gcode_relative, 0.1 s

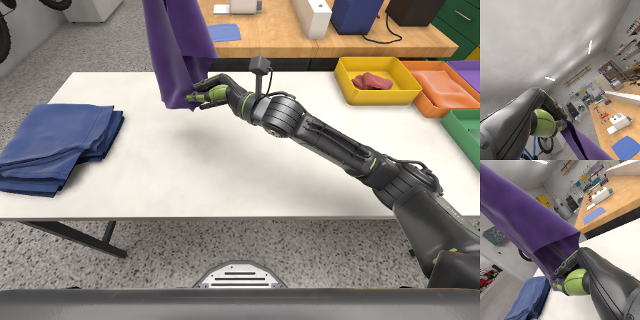R 488 113 210, 1 98 -22, 100 -1 -1, 0, tips 16 40 126, 23 50 126, 3 49 126, -13 47 122, -27 49 109. L 533 140 562, 82 -1 -57, -57 0 -82, 0, tips 13 -39 125, 21 -51 126, 3 -50 126, -13 -47 121, -28 -49 109. Base. Head 0 55. Camera 94 1 511, 57 0 -82, 0 -100 0

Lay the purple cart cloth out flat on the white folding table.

G4 P0
